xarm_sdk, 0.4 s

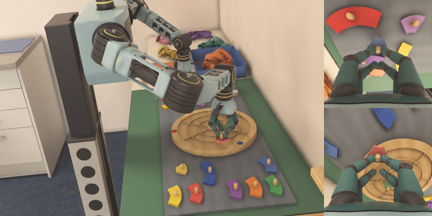R 418 -152 101, -5 -1 -100, -87 49 4, 8, tips 19 -12 131, 19 12 131, -19 12 131, -19 -12 131. L 332 352 74, 0 0 -100, -14 -99 0, 9, tips 19 13 131, 19 -12 131, -19 -8 130, -19 8 130. Base. Camera 218 -1324 812, -1 89 -45, 99 -4 -10
right.set_servo_cartesian([418.5, -152.2, 101.5, 177.8, -1.6, -119.3])
right.set_gripper_position(64)
right.move_thumb(18.6, -12.5, 131.1)
right.move_index(18.6, 12.1, 131.3)
right.move_middle(-18.6, 11.7, 131.3)
right.move_ring(-18.6, -11.7, 131.1)
left.set_servo_cartesian([331.6, 352.4, 74.0, -179.9, 0.0, -8.1])
left.set_gripper_position(65)
left.move_thumb(18.6, 12.6, 131.0)
left.move_index(18.6, -12.2, 131.3)
left.move_middle(-18.6, -7.6, 129.7)
left.move_ring(-18.6, 8.0, 129.6)
base.move(0.0, 0.0, 0.0)

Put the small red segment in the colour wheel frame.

right.set_servo_cartesian([382.2, -88.4, 104.6, 175.0, 1.7, -70.6])
right.set_gripper_position(0)
right.move_thumb(18.6, -8.4, 130.1)
right.move_index(18.6, 7.7, 129.6)
right.move_middle(-18.6, 12.1, 131.4)
right.move_ring(-18.6, -11.9, 131.5)
left.set_servo_cartesian([331.5, 352.3, 74.1, -180.0, 0.0, -8.1])
left.set_gripper_position(0)
left.move_thumb(18.6, 9.8, 130.1)
left.move_index(18.6, -9.2, 130.3)
left.move_middle(-18.6, -9.3, 130.8)
left.move_ring(-18.6, 9.0, 130.4)
base.move(-0.1, -0.1, 0.0)
